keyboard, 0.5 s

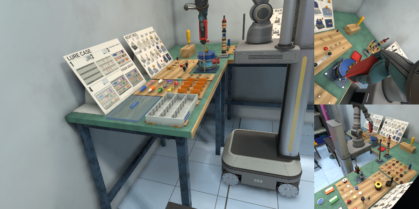R 246 163 1321, 3 100 -1, 39 -1 92, 36, tips 14 13 104, 19 60 105, 5 62 106. Base. Camera 1223, -5 42 91, 99 11 0

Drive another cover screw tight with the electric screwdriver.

> d1 f6 x15 thumb -1 -1 1
